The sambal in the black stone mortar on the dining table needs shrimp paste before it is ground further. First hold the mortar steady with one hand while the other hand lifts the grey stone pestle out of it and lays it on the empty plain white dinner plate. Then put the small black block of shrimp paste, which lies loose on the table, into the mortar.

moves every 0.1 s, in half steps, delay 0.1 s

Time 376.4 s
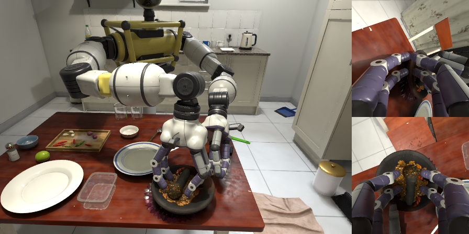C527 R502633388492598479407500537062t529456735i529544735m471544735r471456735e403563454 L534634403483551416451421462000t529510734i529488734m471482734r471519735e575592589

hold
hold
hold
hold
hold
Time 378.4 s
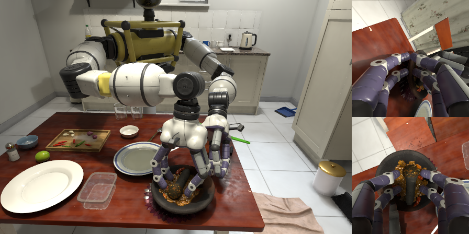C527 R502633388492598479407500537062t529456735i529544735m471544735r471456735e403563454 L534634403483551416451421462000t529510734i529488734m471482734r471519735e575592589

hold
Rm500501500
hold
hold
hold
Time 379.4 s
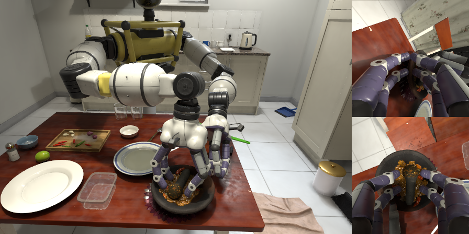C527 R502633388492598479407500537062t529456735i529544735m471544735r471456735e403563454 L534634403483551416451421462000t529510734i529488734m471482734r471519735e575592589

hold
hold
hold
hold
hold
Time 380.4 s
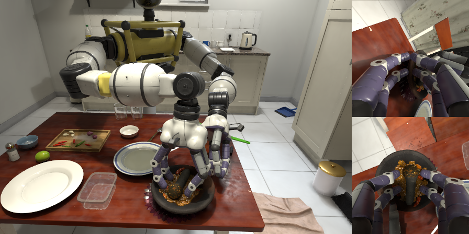C527 R502633388492597479407500537062t529456735i529544735m471544734r471456735e403563454 L534634403483551416451421462000t529510734i529488734m471482734r471519735e575592589

hold
hold
hold
hold
R499506499500504500500t500512500i500489500m500490501r500511500
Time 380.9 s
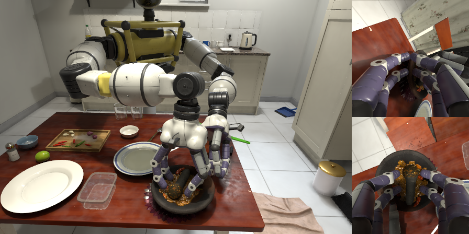C527 R502633388492597479407500537062t529456735i529544735m471544734r471456735e402563454 L534634403483551416451421462000t529510734i529488734m471482734r471519735e575592589

R499512499500508500500t500513500i500488500m500489501r500513500
Rt500513500i500488500m500489501r500513500
Rt500499499i500500499m500488500r500513500
Rt500505498i500496499m500497499r500502499
Rt500514496i500483495m500488496r500511496
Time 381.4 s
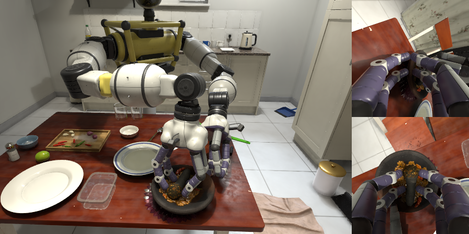C527 R502634388491597479408500540050t530463735i529538735m471529735r471473735e403563455 L534634403483551416451421462000t529510734i529488734m471482734r471519735e575592589

Rt500523493i500471491m500478491r500521491
Rt500528491i500463487m500470487r500529488
hold
hold
hold
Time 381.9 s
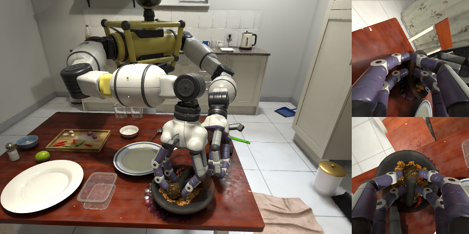C527 R502634388491597479408500540046t530465735i529537735m471527733r471476733e403564455 L534634403483551416451421462000t529510734i529488734m471482734r471519735e575592589

hold
R500494500
R500484500
R500470500
R500460500
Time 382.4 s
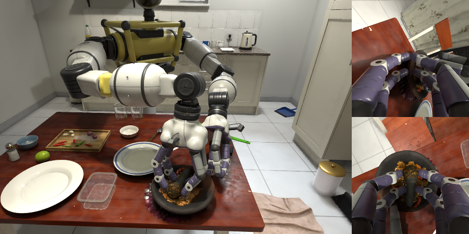C527 R502632388491597479408500540046t530465735i529537735m471527733r471476733e403563455 L534634403483551416451421462000t529510734i529488734m471482734r471519735e575592589

R500458500
R501460501
R501474501
hold
hold
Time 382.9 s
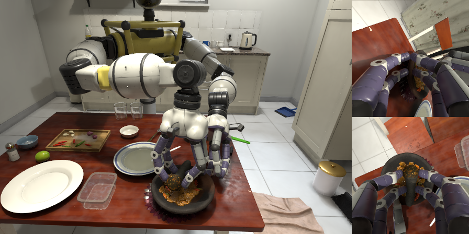C527 R502624388492597479408500540046t530465735i529537735m471527733r471476733e403559454 L534634403483551416451421462000t529510734i529488734m471482734r471519735e575592589

hold
hold
R500496500
R500496500
hold
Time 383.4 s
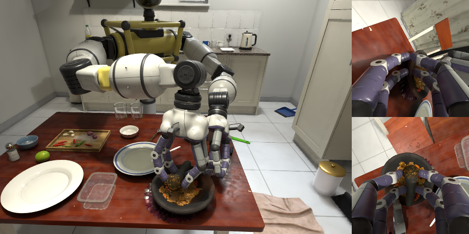C527 R502624388491597480408500540046t530465735i529537735m471527733r471476733e404559454 L534634403483551416451421462000t529510734i529488734m471482734r471519735e575592589

hold
hold
hold
hold
hold
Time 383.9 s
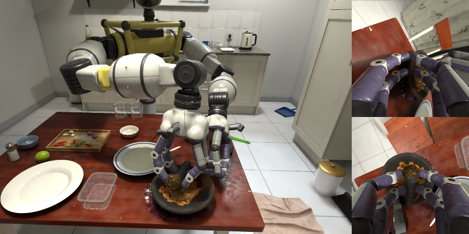C527 R502624388491597479408500540046t530465735i529537735m471527733r471476733e404559454 L534634403483551416451421462000t529510734i529488734m471482734r471519735e575592589

hold
hold
hold
hold
hold
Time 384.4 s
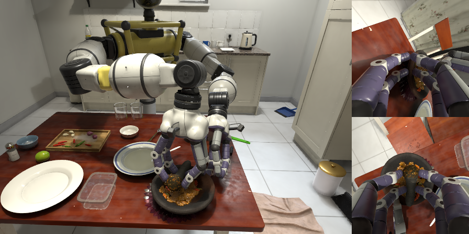C527 R502624388491597479408500540046t530465735i529537735m471527733r471476733e404559454 L534634403483551416451421462000t529510734i529488734m471482734r471519735e575592589

hold
hold
hold
hold
hold
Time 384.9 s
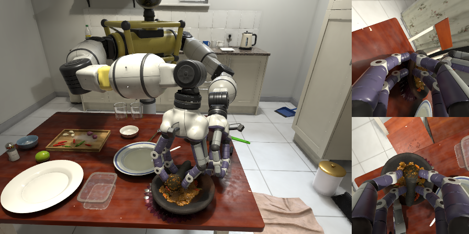C527 R502624388491597479408500540046t530465735i529537735m471527733r471476733e404559454 L534634403483551416451421462000t529510734i529488734m471482734r471519735e575592589

hold
hold
hold
hold
hold
